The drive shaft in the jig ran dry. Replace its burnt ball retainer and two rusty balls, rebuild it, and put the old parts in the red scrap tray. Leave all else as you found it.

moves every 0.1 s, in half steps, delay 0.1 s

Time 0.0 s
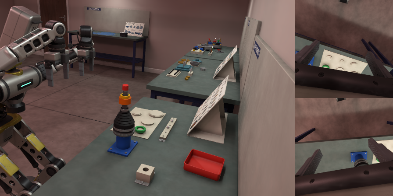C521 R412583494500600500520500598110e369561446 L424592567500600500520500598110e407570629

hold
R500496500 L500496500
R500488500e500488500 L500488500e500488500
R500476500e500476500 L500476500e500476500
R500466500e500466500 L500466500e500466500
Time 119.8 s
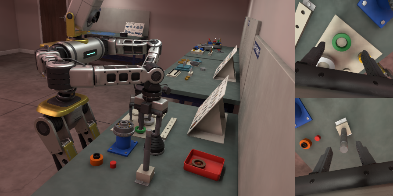C521 R509609442500600500587500450056e439556427 L501642531500600500400500494086e514556595

L503536503500508500500
L500520500
hold
hold
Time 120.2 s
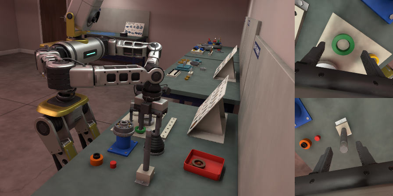C521 R509609442500600500587500450056e439556427 L501648532500600500400500500086e514561596

hold
hold
hold
L500498500
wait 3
L504516499
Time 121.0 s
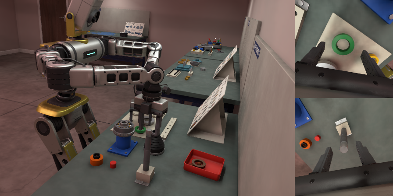C521 R509609442500600500587500450056e439556427 L501648532500600500400500500086e514561596

L504532501
L502536502
L502528502
L500516502
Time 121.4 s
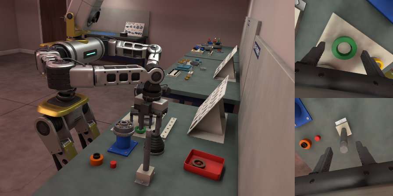C521 R509609442500600500587500450056e439556427 L502654533500600500400500500086e514564595

hold
L500500500
L500500500500500500460
L500500500500500500460
L500500500500500500460
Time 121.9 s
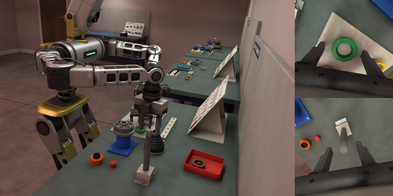C521 R509609442500600500587500450056e439556427 L502655533500600500400500500074e514565595

L500500500500500500490
L500500500500500500490
L500500500500500500490
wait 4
L500484500
L500468500
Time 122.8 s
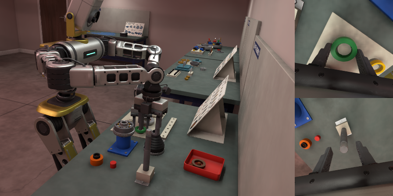C521 R509609442500600500587500450056e439556427 L502655533500600500400500500059e514565595

L500464500
L500470500
L500482500
L500494500
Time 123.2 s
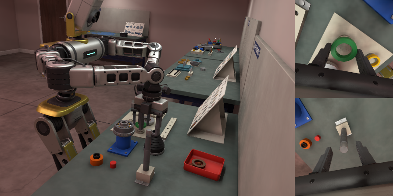C521 R509609442500600500587500450056e439556427 L502648533500600500400500500059e514561596

hold
hold
L493478485e501484485
Re500498500 L485456469e500472471
L477438452
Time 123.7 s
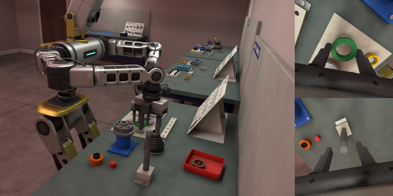C521 R509609442500600500587500450056e439556427 L502646532500600500400500500059e514560596

L470430441
L469426435
L466430432
L463436428
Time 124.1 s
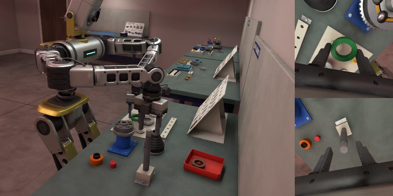C521 R509609442500600500587500450056e439556427 L496631520500600500400500500059e513552586

L460442425
L462452425
L465468430500500500500
L473494445
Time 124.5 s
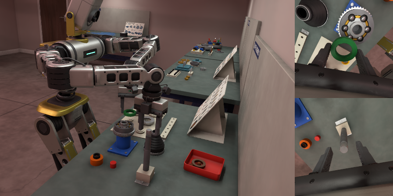C521 R509609442500600500587500450056e439556427 L487619504500600500400500500059e509548571

L481516461
L491530479
L496532493
L500522500
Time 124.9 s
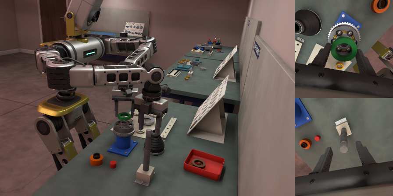C521 R509609442500600500587500450056e439556427 L483621495500600500400500500059e505550561

L500508500
hold
hold
L500502500
L500506500
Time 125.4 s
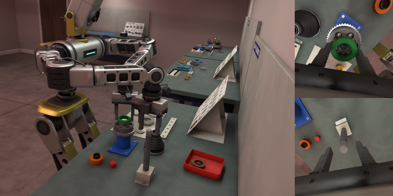C521 R509609442500600500587500450056e439556427 L483623495500600500400500500059e505551561

L500512500
L500514500
L500510500
hold
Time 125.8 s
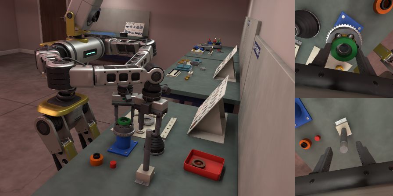C521 R509609442500600500587500450056e439556427 L483626495500600500400500500059e505552561

hold
hold
L500504500
L500508500
L500514500
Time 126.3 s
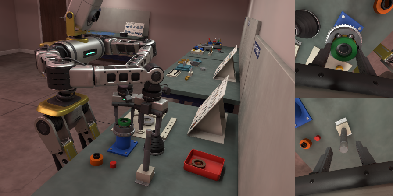C521 R509609442500600500587500450056e439556427 L483626495500600500400500500059e505553561

L498518500
L498512500
hold
hold
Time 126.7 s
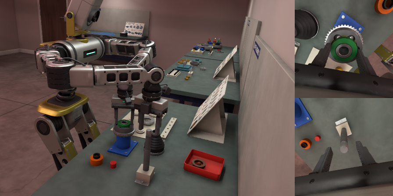C521 R509609442500600500587500450056e439556427 L483629495500600500400500500059e505554560

L500506500500500500515
L500506500500500500513
hold
L500502500
hold
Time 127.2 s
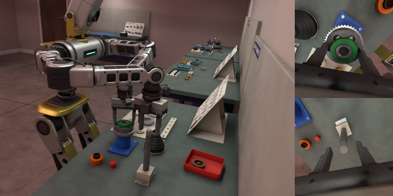C521 R509609442500600500587500450056e439556427 L483629495500600500400500500072e505554560

L500500500
L500488502500500500538
L500468502
L507458515
L517462537
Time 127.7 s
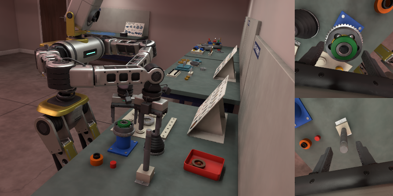C521 R509609442500600500587500450056e439556427 L483626495500600500400500500105e505553561

L529478563e525474564
L538494586e527478582
L541506597e525488593
L541514599e520498598
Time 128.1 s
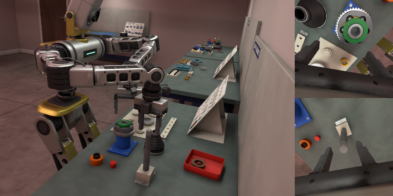C521 R509609442500600500587500450056e439556427 L488621507500600500400500500110e510547574

L541516599e515504601
L541520599e508510599
L543524599e500508598
L543528597
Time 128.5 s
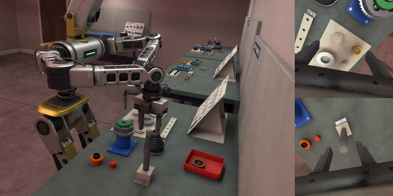C521 R509608442500600500587500450056e439556427 L498624529500600499400500500110e514548596

L542532595
L542536595
L536542586
L530548567
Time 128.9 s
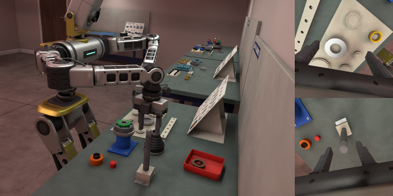C521 R509609442500600500587500450056e439556427 L507631550500600499400500500110e511551618

L520548545
L509544523
L501530506
hold
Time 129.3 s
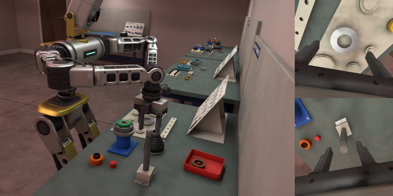C521 R509609442500600500587500450056e439556427 L512641561500600500400500500110e508556626

L500502500
L500500500
Le502490498
hold
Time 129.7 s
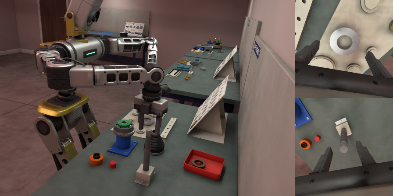C521 R509609442500600500587500450056e439556427 L512643561500600500400500500110e508557626

hold
hold
L498520500
L498540500
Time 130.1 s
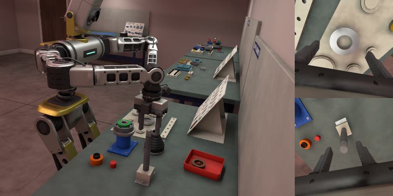C521 R509609442500600500587500450056e439556427 L512643561500600500400500500110e509556625

L498544500
L498538500
L498534500
L498530498
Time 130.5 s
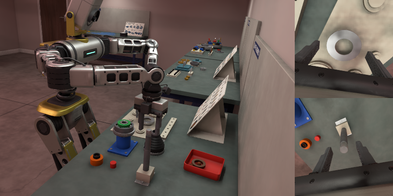C521 R509609442500600500587500450056e439556427 L511652561500600500400500500110e509561623

L500518498
hold
hold
L500500500500500500460
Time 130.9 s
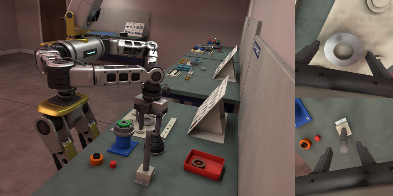C521 R509609442500600500587500450056e439556427 L511656561500600500400500500110e510563622

L500500500500500500460
L500500500500500500460
L500500500500500500460
L500500500500500500490
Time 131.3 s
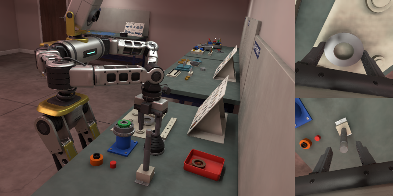C521 R509609442500600500587500450056e439556427 L511656561500600500400500500084e510563622

L500500500500500500490
L500500500500500500490
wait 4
L500484500
L500468500
L502464500
L502468500
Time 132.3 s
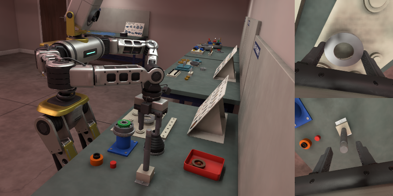C521 R509609442500600500587500450056e439556427 L511652561500600500400500500084e510561623

L500480500
hold
hold
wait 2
L491488477
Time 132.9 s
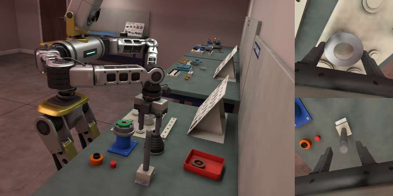C521 R509609442500600500587500450056e439556427 L511648561500600500400500500084e509559624

L479474453
Re500502500 L472462432500502500500e519482440
L468456421500504500500e520476426
L464452416500504500500
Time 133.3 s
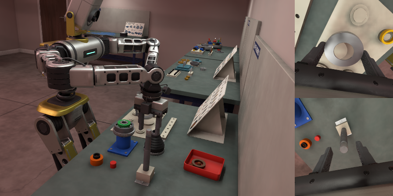C521 R509609442500600500587500450056e439556427 L506642550500600500400500501084e512558617

L463452412500504500500
L464454414500504500500
L464454414500504500500
L462454414498504500500
